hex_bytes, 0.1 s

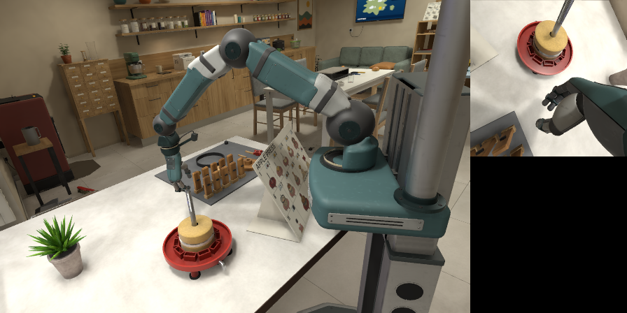R -225 501 902, 23 80 56, -25 60 -76, 28, tips 15 25 124, 24 69 125, 6 68 126. Base. Camera 656, -4 42 91, 100 9 0

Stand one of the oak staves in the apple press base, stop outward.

8407608617BE74D629B4B800800800800800800800800800800800800
